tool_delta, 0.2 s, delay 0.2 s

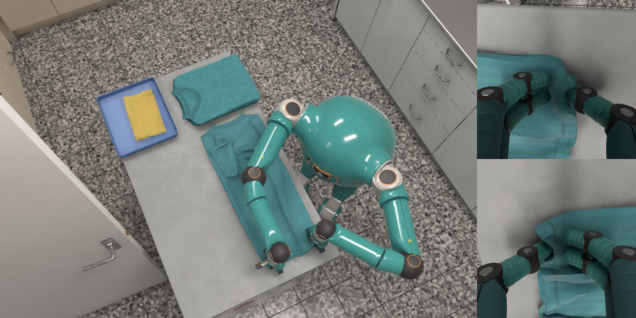R 120 1777 339, -4 100 6, -47 -7 88, 11, tips 0 -13 143, 12 15 145, -12 14 145. L 287 1777 422, -3 100 6, 41 7 -91, 11, tips 0 16 145, 12 -13 145, -12 -13 145. Base. Camera 1794, -1 92 40, 100 1 0

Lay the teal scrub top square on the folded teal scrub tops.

R500499504500500500499t500502501i500497501m500497501 L500500502500500500499t500496499i500500500m500501500 B500500500
